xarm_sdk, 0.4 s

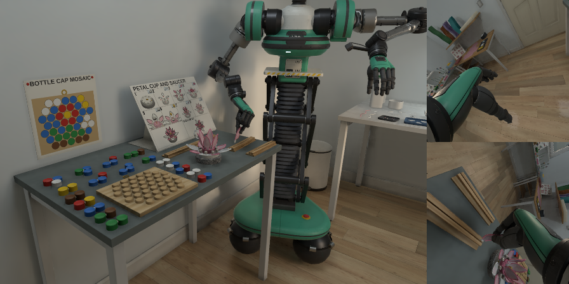R 415 -201 88, 35 -23 -91, 37 93 -9, 0, tips 15 38 125, 17 51 125, 7 44 70, -10 41 62, -22 40 57. L 415 293 277, 14 1 -99, -99 -4 -14, 96, tips 15 12 123, 21 -106 124, 4 -106 125, -13 -107 122, -28 -104 102. Base. Camera 1694 -22 476, -92 -21 -32, -23 97 1
right.set_servo_cartesian([415.0, -201.4, 88.1, -174.0, 24.4, 160.9])
right.set_gripper_position(0)
right.move_thumb(15.1, 38.3, 124.9)
right.move_index(16.7, 50.9, 125.3)
right.move_middle(6.6, 43.9, 70.1)
right.move_ring(-9.7, 41.0, 62.3)
right.move_little(-21.5, 39.7, 56.7)
left.set_servo_cartesian([415.2, 292.5, 276.6, -171.7, 0.0, -87.7])
left.set_gripper_position(850)
left.move_thumb(15.1, 12.0, 123.1)
left.move_index(21.1, -105.7, 124.2)
left.move_middle(4.0, -106.2, 125.3)
left.move_ring(-12.5, -106.9, 121.6)
left.move_little(-28.1, -104.4, 102.2)
base.move(0.0, 0.0, 0.0)

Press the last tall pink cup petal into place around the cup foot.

right.set_servo_cartesian([433.0, -214.2, 111.9, -173.5, 24.1, 167.3])
right.move_thumb(17.0, 51.6, 119.8)
right.move_index(18.7, 42.9, 122.3)
right.move_middle(6.6, 43.9, 65.8)
right.move_ring(-9.7, 41.0, 58.0)
right.move_little(-20.7, 40.8, 53.6)
left.set_servo_cartesian([415.1, 292.5, 276.6, -171.7, 0.0, -87.7])
base.move(0.0, -0.1, 0.0)
